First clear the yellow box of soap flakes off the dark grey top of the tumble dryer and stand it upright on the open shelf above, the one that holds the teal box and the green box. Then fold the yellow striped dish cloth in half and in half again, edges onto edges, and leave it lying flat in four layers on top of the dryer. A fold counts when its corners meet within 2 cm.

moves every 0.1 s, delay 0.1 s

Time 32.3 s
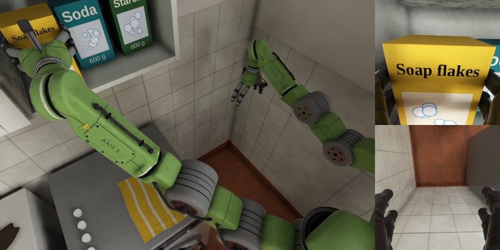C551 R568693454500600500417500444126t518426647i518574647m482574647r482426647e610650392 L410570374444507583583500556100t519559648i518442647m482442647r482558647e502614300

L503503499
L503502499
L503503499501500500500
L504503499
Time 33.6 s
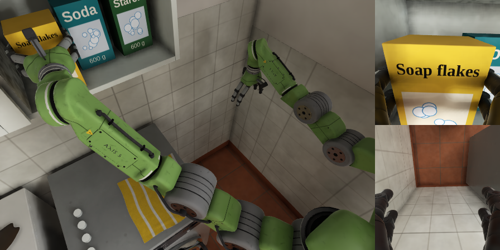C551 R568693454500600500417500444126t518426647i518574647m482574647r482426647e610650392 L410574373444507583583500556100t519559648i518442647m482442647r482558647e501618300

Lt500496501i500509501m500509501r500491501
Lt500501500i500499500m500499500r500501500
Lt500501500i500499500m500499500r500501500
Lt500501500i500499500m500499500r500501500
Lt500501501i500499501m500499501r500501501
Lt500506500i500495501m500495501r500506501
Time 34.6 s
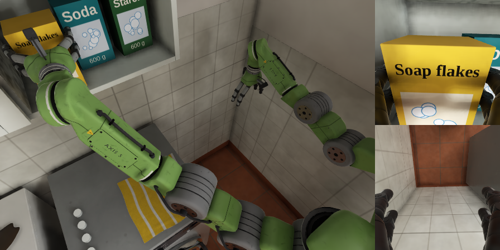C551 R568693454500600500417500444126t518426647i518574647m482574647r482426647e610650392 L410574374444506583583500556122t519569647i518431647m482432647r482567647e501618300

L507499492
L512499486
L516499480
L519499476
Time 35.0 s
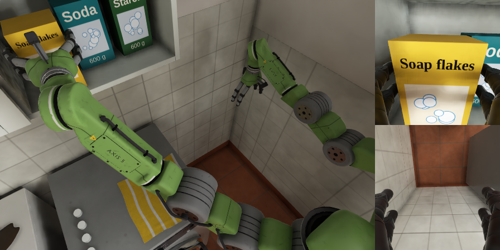C551 R568693454500600500417500444126t518426647i518574647m482574647r482426647e610650392 L413574370444506583583500556120t519568647i518432646m482433647r482568647e502621299

L521500473
L523502471
L524502472
L523503474
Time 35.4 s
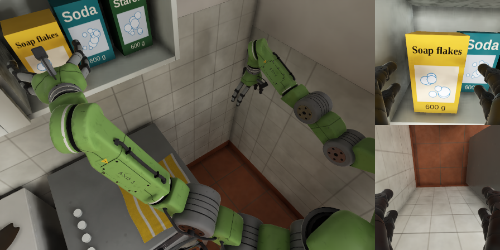C551 R568693454500600500417500444126t518426647i518574647m482574647r482426647e610650392 L421575358444506582583500556120t519568647i518432646m482433647r482568647e504629293

L518502480
L512501487
L507500494
hold
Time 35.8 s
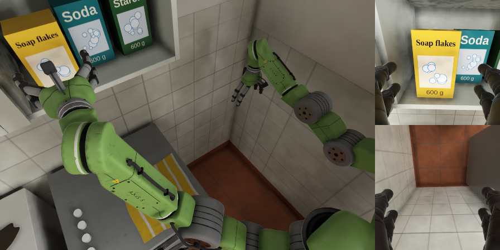C551 R568693454500600500417500444126t518426647i518574647m482574647r482426647e610650392 L427576350444506583583500556120t519568647i518432646m482433647r482568647e507634289

L502499500
hold
hold
hold
L502498498
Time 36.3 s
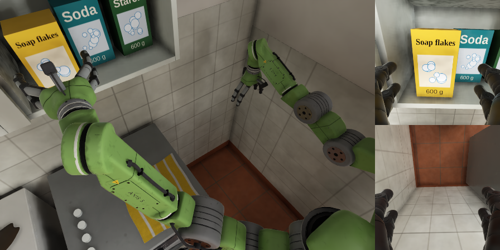C551 R568693454500600500417500444126t518426647i518574647m482574647r482426647e610650392 L427576350444507583583500556120t519568647i518432646m482433647r482568647e507634288

L501498498
hold
hold
L503499499499500500500i500501500r500499500
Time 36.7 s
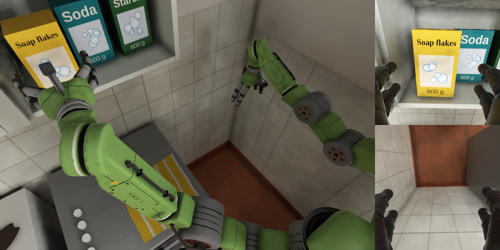C551 R568693454500600500417500444126t518426647i518574647m482574647r482426647e610650392 L427576350444507583583500556120t519568647i518432646m482433647r482568647e507633288

L504504497497502501500t500494500i500507500m500506500r500494500
L505511494494504502500t500488500i500512500m500511500r500488500
L505520492490506502500i500512500m500511500r500488500
L505526492487507503500t500493500i500512500m500511500r500488500
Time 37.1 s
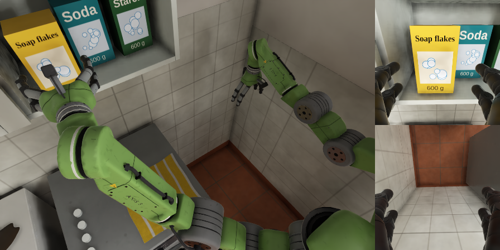C551 R568693454500600500417500444126t518426647i518574647m482574647r482426647e610650392 L428578349446510584584504554107t519561647i518439646m482438647r482562647e506634287

L504531494485508504500t500496500i500513500m500512500r500488500
R501500498t500503500i500498500m500498500r500502500 L501535496484509504500t500496500i500512500m500512500r500488500
R494500494500497501500t500508500i500492500m500492500r500508500 L498538498484510503500t500494500i500512500m500512500r500488500
R485501489500493502500t500512500i500488500m500488500r500512500 L497539501484510503500t500492500i500512500m500512500r500488500
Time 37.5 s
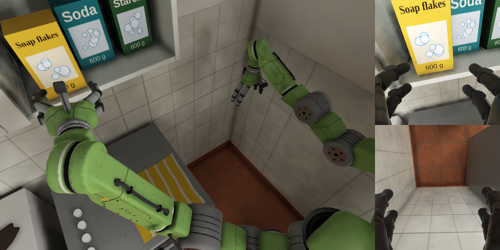C551 R568693454500600500417500444126t518427647i518573647m482573647r482427647e610650392 L428592346455525586589518542083t519553647i518454646m482453647r482547647e506636284

R475502483500489502500t500510500i500489500m500489500r500511500 L495540502483510503500t500491500i500505500m500511500r500490500
R468503477500486503500t500508500i500490500m500490500r500511500 L493542504483510503500t500491500i500505500m500505500r500495500
R464502473499484503500t500506500i500489500m500489500r500511500 L492542504484510503500t500491500i500504500m500504500r500496500
R462502471499483503500t500505500i500489500m500489500r500511500 L493543505484510503500i500501500m500501500r500499500
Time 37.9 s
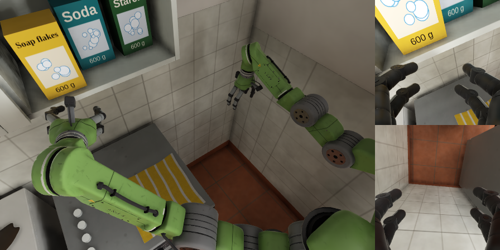C551 R557694447497600500427498432103t518440647i518559647m482559647r482441647e606651389 L426610347466543583593531522064t519543647i518463646m482465647r482535647e503636285

R462501471500482504500t500506500i500489500m500489500r500511500 L494543504484510503500t500492499i500514498m500515497r500485497
R463501470500482504500t500507500i500489500m500489500r500511500 L496542504484510503500t500498500i500502500m500501500r500499500
R464500469499482504500t500508500i500489500m500489500r500511500 L498543503484511502500t500496500i500504500m500504500r500497500
R465499468499482504500t500508500i500489500m500489500r500511500 L500541502485511502500t500499500i500495501m500494501r500506501e491503511
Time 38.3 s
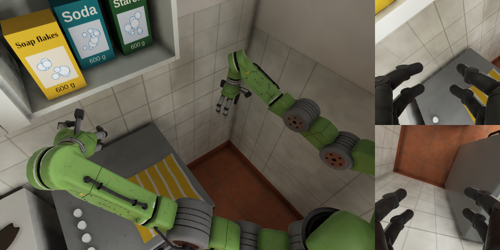C551 R540695435493600498447495415082t518448647i518546647m482546647r482454647e598652384 L422630349476561576593538500046t519534646i518472646m482473646r482527645e500636289

R466498466500483504500t500508500i500495500m500495500r500505500 L503541501485511502500e493506511
R467497464500483504500t500509500i500495500m500495500r500505500 L506540500485512502500e496507511
R469498463500482504500t500509500i500496500m500496500r500504500 L510539498485512501500
R470499463501482504500t500503499i500494499m500494499r500506499 L512537497485512501500
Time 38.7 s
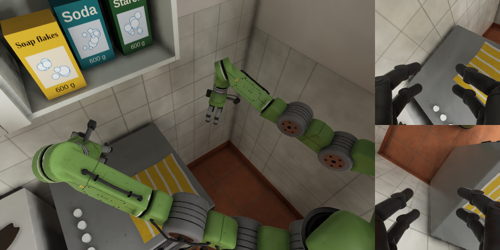C551 R524695421490599494471492405062t518458647i518537647m482537647r482463647e590650378 L423649350486576564589538475049t519533647i518468647m482468647r482532646e498638293

R471500462501483504500t500514497i500477494m500477494r500523494 L514536496485512501500
R472501461500483505500t500504500i500499500m500499500r500501500 L516535496485512501500
R474502460500482505500i500505501m500505501r500495501 L517534495485512501500
R475503460501482505500 L517533493486513502500
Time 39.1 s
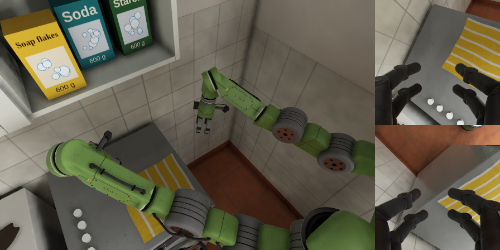C551 R510695405486599492498492400036t518470645i518522644m482522644r482478644e584650371 L428666348494588548582531452050t519533647i518467647m482467647r482532646e499642297

R476503460501483505500e488500482 L518532492485513502500
R477503460501483506500e490497483 L518532491485512502500
R478502460501483506500e490498483 L518531492485511501500e502510507
R479501460501483506500 L517531492484511501500
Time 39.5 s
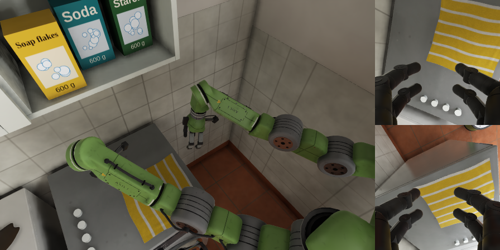C551 R498697388482598489524494403049t518467647i518533647m482533647r482468647e579650363 L434680344498596529570522432050t519533647i518467647m482467647r482532646e503649300

R480501463501484506500 L516528493485510501500
R483501466501486505500 L514527494486510501500
R487500473500489505500 L510521495489508500500
R491500480500491504500 L508515497492505500500
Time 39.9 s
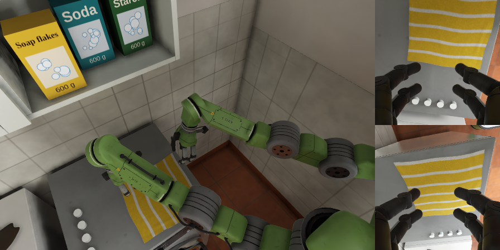C551 R488698372478597486547498412049t518467647i518533647m482533647r482468647e575650356 L440693340500600508558506419050t519533647i518467647m482467647r482532646e507656304

R496500489 L506508498496503500500
hold
hold
hold
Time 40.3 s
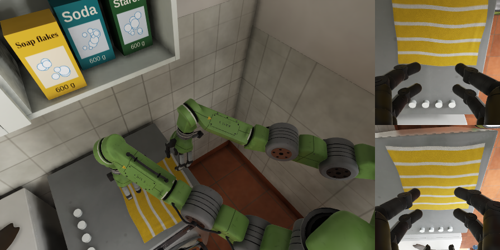C551 R484698367476596484554500416049t518467647i518533647m482533647r482468647e573649354 L442698339500600500554500416050t519533647i518467647m482467647r482532646e508659306

hold
hold
R504499499
R506498499
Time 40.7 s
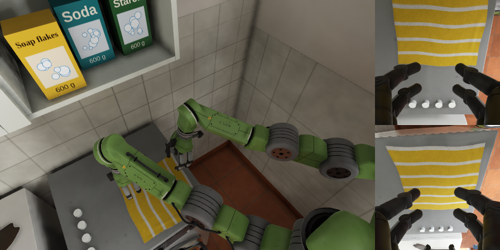C551 R484698367476596484554500416049t518467647i518533647m482533647r482468647e573649354 L442698339500600500554500416050t519533647i518467647m482467647r482532646e508658306

hold
hold
hold
hold
R503503499e500502501 L502502500e498501501
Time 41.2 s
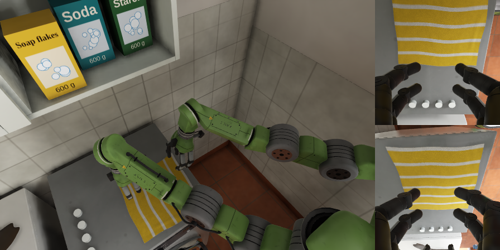C551 R485698367476596484554500416049t518467647i518533647m482533647r482468647e574650354 L442698339500600500554500416050t519533647i518467647m482467647r482532646e508658306

R503509499e500509501 L502508499e498508501
R503516499e500516501 L502516499e498516501
R503522499e500520501 L502522500e498522501
R502524500e500521501 L502524500e498524502
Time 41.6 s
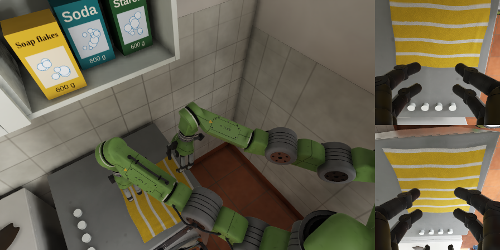C551 R485703366476596484554500416049t518467647i518533647m482533647r482468647e574655354 L442703339500600500554500416050t519533647i518467647m482467647r482532646e508662306

R503523500e500521501 L502523500e498524501
R503520499e500520501 L502520499e498522501
R503520499e500519501 L502519499e498521501
R503520499e499519501 L502520499e498521501
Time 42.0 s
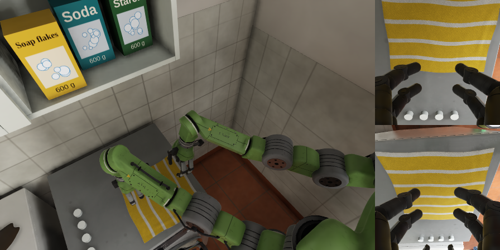C551 R485713366476596484554500416049t518467647i518533647m482533647r482468647e574664354 L442713339500600500554500416050t519533647i518467647m482467647r482532646e508672306

R503520500e499519501 L502520500e498521502
R502519500e499518501 L502519500e498520502
R502518499e499518501 L502518500e498520501
R503517499e500518501 L502518499e498520501
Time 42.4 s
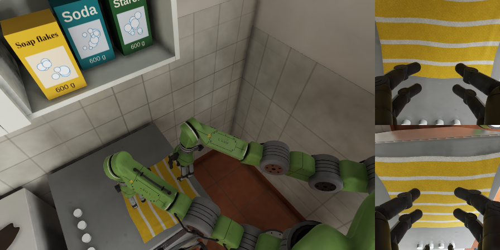C551 R485723367476596484554500416049t518467647i518533647m482533647r482468647e574673354 L442723339500600500554500416050t519533647i518467647m482467647r482532646e508681306

R503514499e500515501 L502514499e497517502
R503508499e499509501 L502508499e497511502
Re498503501
hold
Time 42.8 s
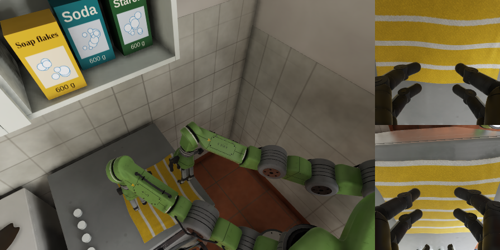C551 R485728366476596484554500416049t518467647i518533647m482533647r482468647e574680354 L442728339500600500554500416050t519533647i518467647m482467647r482532646e508688306

hold
hold
L502499500
R502504500 L501503499
R501510500 L500509498
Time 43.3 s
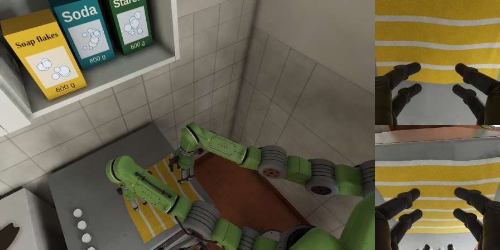C551 R485728366476596484554500416049t518467647i518533647m482533647r482468647e574681354 L442728339500600500554500416050t519533647i518467647m482467647r482532646e508688306

R501516500500500501500 L500517497499500500500
R501520500 L499522497e499512499
R501522500 L499524497e501511499
R501519499e499504501 L499520498e500513499
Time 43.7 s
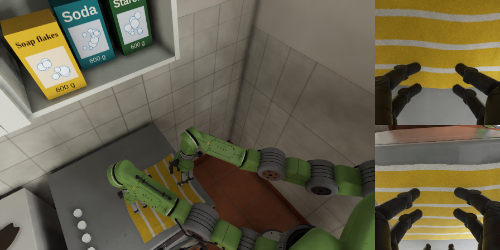C551 R485735367475596484554500416049t518467647i518533647m482533647r482468647e574684354 L441736338500600499554499416050t519533647i518467647m482467647r482532646e508692305

R502516499 L501516498
R502513499 L502513499
R503509499 L502509499
R503503500 L502503500
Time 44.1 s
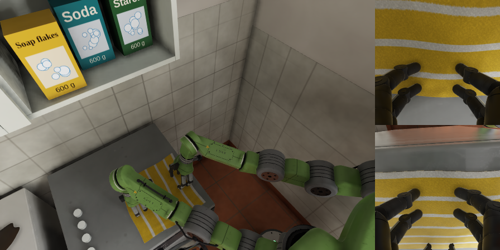C551 R484742366475596484554500416049t518467647i518533647m482533647r482468647e574687354 L441743338500600499554499416050t519533647i518467647m482467647r482532646e508697305

hold
hold
R502499499
hold
hold
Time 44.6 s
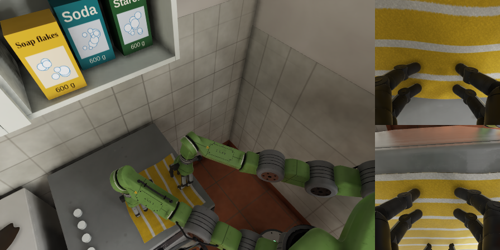C551 R484743367475596484554500416049t518467647i518533647m482533647r482468647e574688354 L441744338500600500554500416050t519533647i518467647m482467647r482532646e509698305

hold
hold
L501499500
hold
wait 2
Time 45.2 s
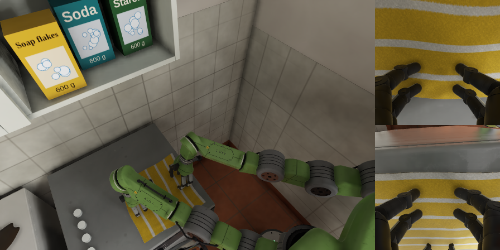C551 R484743367475596484554500416049t518467647i518533647m482533647r482468647e574688354 L440744338500600500554500416050t519533647i518467647m482467647r482532646e508698305

hold
L502501500
L502502500
L502503499
L502503499
L502504499
